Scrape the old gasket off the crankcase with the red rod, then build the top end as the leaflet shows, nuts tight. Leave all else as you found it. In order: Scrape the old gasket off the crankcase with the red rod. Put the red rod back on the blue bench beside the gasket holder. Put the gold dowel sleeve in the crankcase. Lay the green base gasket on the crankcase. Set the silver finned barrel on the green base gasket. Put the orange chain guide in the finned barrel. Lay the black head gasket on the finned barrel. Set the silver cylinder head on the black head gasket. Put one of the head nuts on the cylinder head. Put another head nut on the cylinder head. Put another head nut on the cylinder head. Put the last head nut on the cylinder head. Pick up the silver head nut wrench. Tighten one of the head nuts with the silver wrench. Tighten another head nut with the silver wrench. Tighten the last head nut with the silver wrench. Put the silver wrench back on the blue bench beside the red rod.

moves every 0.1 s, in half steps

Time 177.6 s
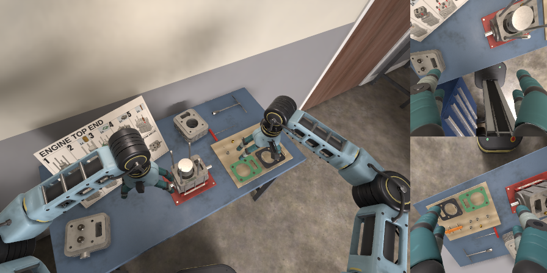C557 R557665345501600500401501487112t519434631i519566631m481566631r481434631e612619292 L466652306501600500599499512112t519566631i519434631m481434631r481566631e409618261

R501498498t500501500i500499500m500499500r500501500 L501498498t500499500i500501500m500501500r500499500
R506508502500488500500t500503501i500496502m500496502r500504502 L497488495500492500500t500497501i500505502m500505502r500495502
R514524508499468498500t500508503i500488504m500488504r500512504 L490472491499478498500t500492503i500512504m500512504r500488504e496474491
R528544513497442497500t500506502i500491503m500491503r500509503 L477468484497456495500t500494502i500509503m500509503r500491503e484470475
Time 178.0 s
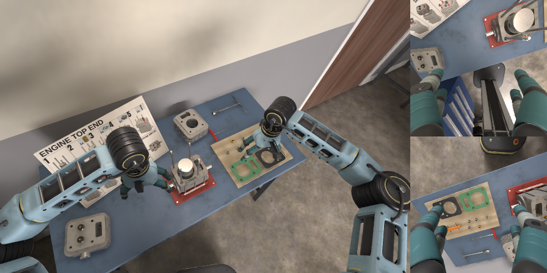C557 R558667346501600500403501477105t519439633i519560633m481560633r481440633e612619292 L465650305501600500598499519105t519562633i519440633m481440633r481560633e408617260

R537562516495422495500t500517503i500473504m500473504r500527504 L466476479496436493500t500482503i500527504m500527504r500473504
R544572520495410495500t500499498i500503497m500503497r500497497 L458488472494418490500t500500498i500498497m500498497r500502497
R550578523496404493500t500504501i500492501m500492501r500508501 L451496467492408490500t500502497
R551578526496402493500t500516500i500475498m500475498r500525498 L447496464493404488500t500505497i500490496m500490496r500510496
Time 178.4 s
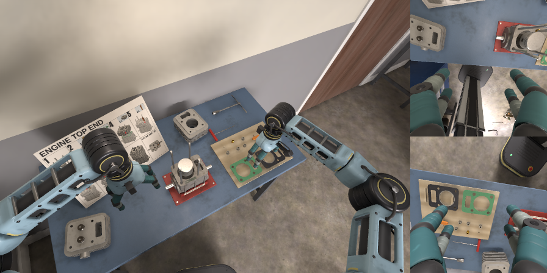C557 R564678349504600498422502438092t519444633i519552634m481552634r481448634e612623292 L460648301506600499583495555093t519556632i519447634m481447634r481553634e403615253

R553576526496400493500t500503500i500497500m500497500r500503500 L446496461491402487500t500496500i500504500m500504500r500496500
R551574528496402493500t500514500i500479499m500479499r500521499 L447496459490400489500t500479502i500531501m500531501r500469501
R550574530497404495500t500495498i500509498m500509498r500491498 L448496460490400489500t500496500i500502499m500502499r500498499
R545568526497414495500t500503499i500498498m500498498r500502498 L450498460490402489500t500500499i500498498m500498498r500502498
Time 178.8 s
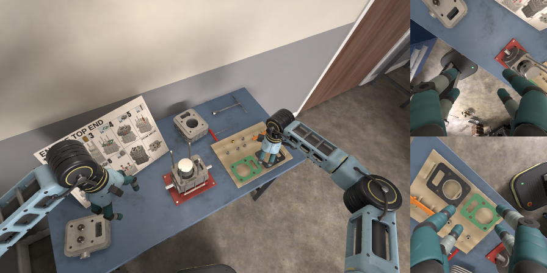C557 R574692355509600498473501404066t519455634i519537635m481537635r481463635e611628292 L451647294514599501533494594073t519546633i519457633m481457633r481543633e397616240

R537554518499430496500t500488497i500521496m500521496r500479496 L452500461492404490500t500500498i500498498m500498498r500502498
R524536510499452496500 L456516464492410490500t500490499i500513499m500513499r500487499
R514518504501474498500 L461538467492422492500t500495500i500508500m500508500r500492500
L472560474493442494500t500504500i500495499m500495499r500505499
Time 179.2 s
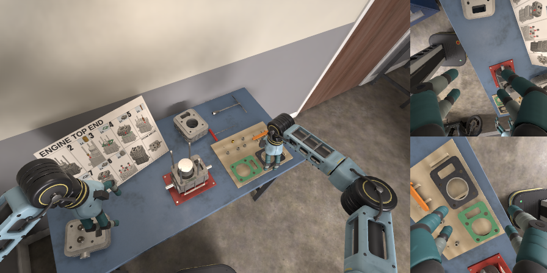C557 R578698357511599500500500400093t519445631i519554631m481554631r481446631e610630292 L444651288519598505483498599066t519543632i519461632m481461632r481539632e393619227

L484568483
L494558490
hold
hold
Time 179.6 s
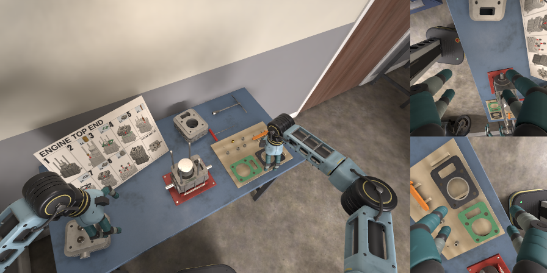C557 R578698357511599500501500400095t519445631i519556631m481556631r481444631e611630292 L443660287519598506474499597082t519549631i519451631m481451631r481549631e392621221

hold
hold
L501500498
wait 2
R501498496
hold
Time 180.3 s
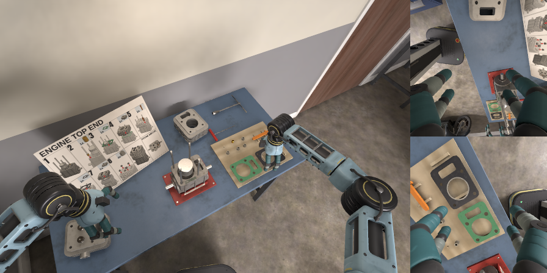C557 R578698357511599500500500400095t519445631i519556631m481556631r481444631e611630292 L443660287519598506474499597082t519549631i519451631m481451631r481549631e392621221

hold
hold
B501499501
B504495509
B509486523
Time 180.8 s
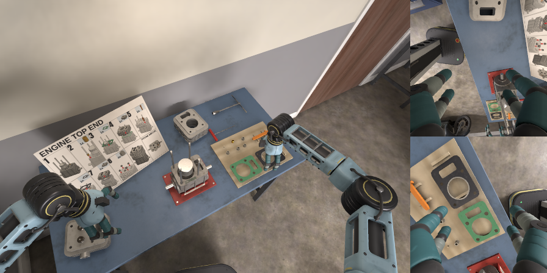C557 R577698358511599501501500400095t519445631i519556631m481556631r481444631e611630293 L442660287519598506473499596082t519549631i519451631m481451631r481549631e393621220

B516477538
B522470551
B527464562
B530460569
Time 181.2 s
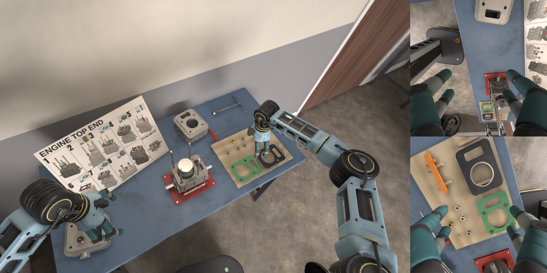C557 R565698375511599502516500401095t519445631i519556631m481556631r481444631e608630316 L443660285518598509460499592082t519549631i519451631m481451631r481549631e403621213

R501498498 B532458572
B531458572
B530460569
B527465562
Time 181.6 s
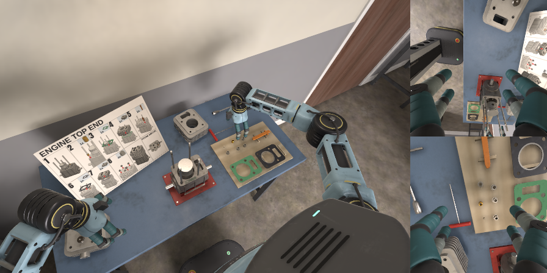C557 R544698397510599504536500407095t519445631i519556631m481556631r481444631e598630348 L443660283516598512441499581082t519549631i519451631m481451631r481549631e420621203

B522470551
B515478538
B509486523
hold
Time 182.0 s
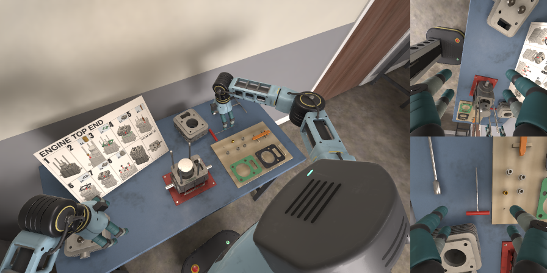C557 R530698407510599505547500412095t519445631i519556631m481556631r481444631e590630365 L444660282514598514432499573082t519549631i519451631m481451631r481549631e430621199

hold
hold
hold
hold
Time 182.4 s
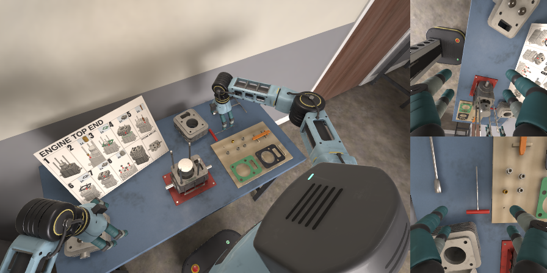C557 R530698406510599506547500412095t519445631i519556631m481556631r481444631e590630365 L443660281514598514432499573082t519549631i519451631m481451631r481549631e430621199

hold
hold
hold
R495528497t500502500i500498500m500498500r500502500
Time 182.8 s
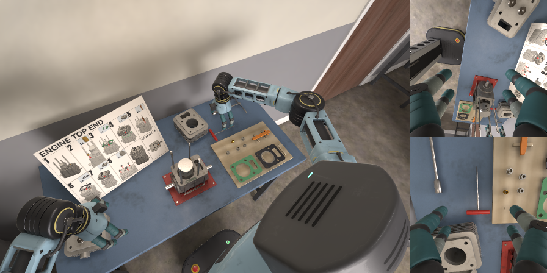C557 R530698407510599505547500412095t519445631i519556631m481556631r481444631e590630365 L443660281514598514432499573082t519549631i519451631m481451631r481549631e430621199

R488560497500502500500t500506501i500490502m500490502r500510502
R488586497t500503500i500497500m500497500r500503500
R490594497502502501500t500513501i500480501m500480501r500520501
R493592496502502501500t500499499i500501499m500501499r500499499
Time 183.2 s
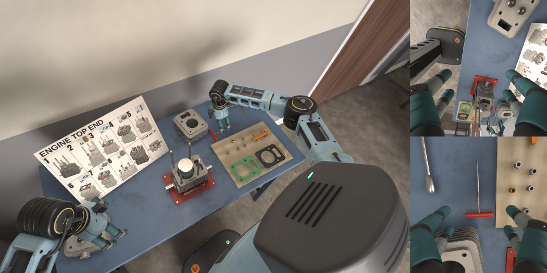C557 R528710407510599505546500411082t519450632i519549632m481549632r481451632e585635364 L443660282514598514432499573082t519549631i519451631m481451631r481549631e430621199

R493586496i500503499m500503499r500497499
R497574497t500494499
R499560498t500499500i500504499m500504499r500496499
R500542500502502501500
